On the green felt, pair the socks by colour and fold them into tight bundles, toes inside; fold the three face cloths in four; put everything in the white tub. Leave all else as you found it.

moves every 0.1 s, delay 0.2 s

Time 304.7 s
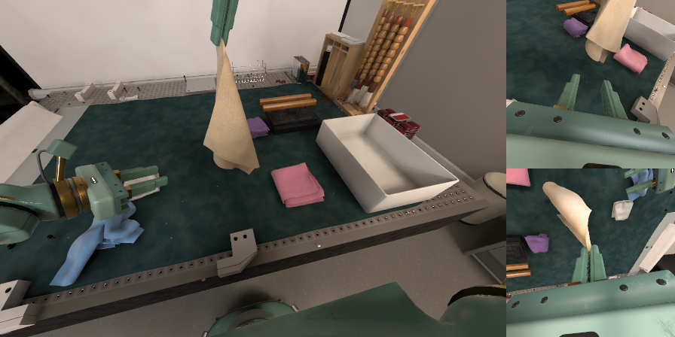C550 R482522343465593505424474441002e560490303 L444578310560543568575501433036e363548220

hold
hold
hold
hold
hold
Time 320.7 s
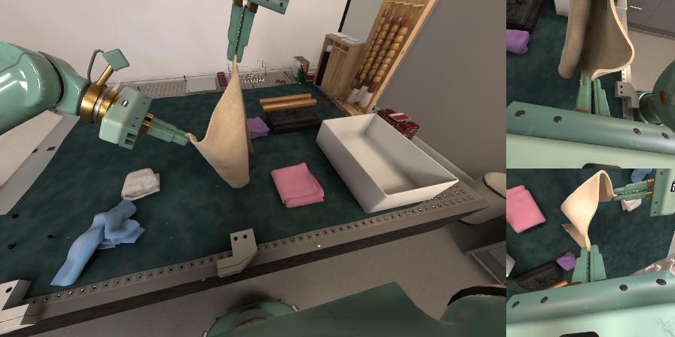C550 R490526336470595508405471487002e570488300 L461559320575564516518503402002e375541258

R507506494495516501500e508498496 L496491493499499507500
R507506494495516500500 L496491493499499507500
R507505493496515500500 L496491492500499507500
R507505493496515501500 L495491493500498507500
R507506493496516501500 L496491493500498507500
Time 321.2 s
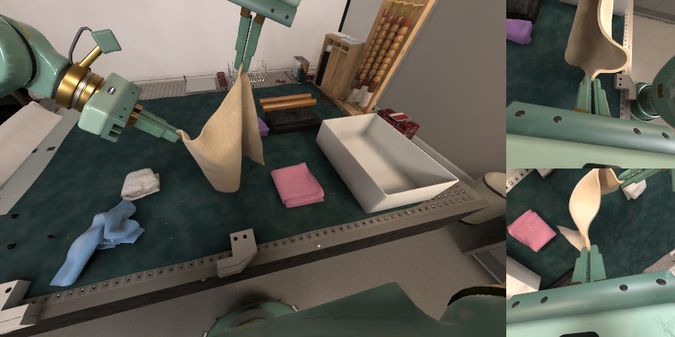C550 R493529333471595508406470514002e573487299 L459555317567572517520504402002e375535257

R507506493495516500500 L496491493500499507500
R508505493495515500500 L495492492500499507500
R508505493496515501500 L495493492499498507500
R508505492496515501500 L496494493499498507500
R508505492496515501500 L497494493500499507500
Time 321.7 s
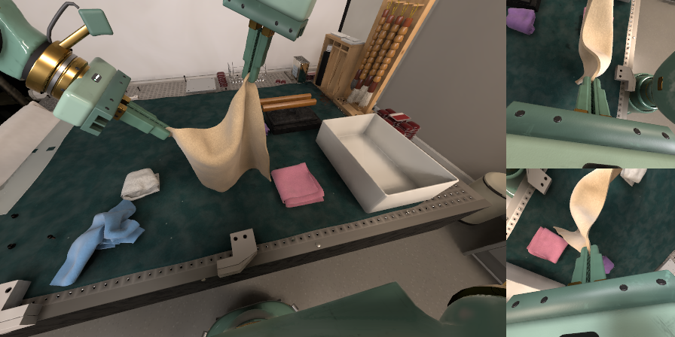C550 R497533329473596508415472544002e579487297 L456550313556581519522507403002e375527256

R508506492496515501500 L496494493500499507500
R508506491496515501500 L496495492500498508500
R508506491496515500500 L497495492500498508500
R508506491496515500500 L498494492500498507500
R508507491496514501500 L498495492500499507500
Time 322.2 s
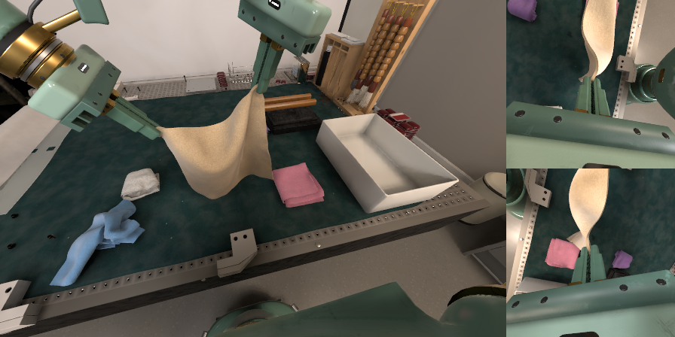C550 R501536325473596509431474568002e583487295 L454548309544587520524509403002e376520256

R508507491496514501500 L497496491500499507500
R508507491496515501500 L498495490500498507500
R508507491496515501500 L497495490500498507500
R509507490496515501500e509499494 L497496491500498507500
R509507489496514501500 L497496491500498507500
